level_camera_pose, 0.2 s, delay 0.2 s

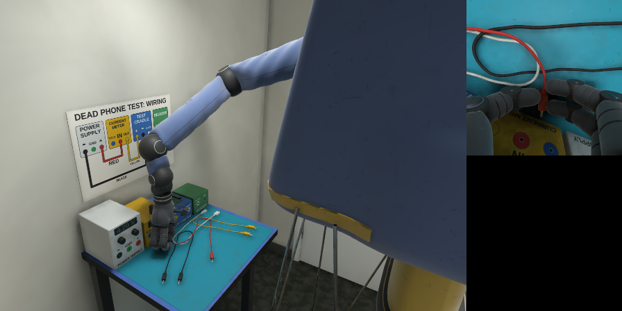R -226 656 836, 0 100 0, -17 0 -99, 6, tips 0 -16 159, 15 11 161, -15 14 160. Camera 660, 0 35 94, 100 -1 0
R443664459500600500483500401006t500500500i500500500m500500500

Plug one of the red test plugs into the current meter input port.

R444662459500600500483500401000t500503499i500497498m500497499
